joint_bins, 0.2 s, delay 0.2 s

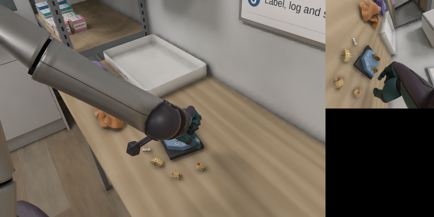R joints -39 33 -58 121 -75 -46 23, 536 -17 82, 41 -29 -86, 57 82 0, 12, tips 15 27 124, 15 67 125, 6 42 72, -10 40 66, -22 40 59. Torso joints 678. Camera 134 -365 604, 53 60 -60, 68 -72 -12

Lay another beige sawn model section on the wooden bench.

129 133 132 126 133 129 127 34 128 128 128 128 128 128 128 129 129 128 128 128 128 128 128 128
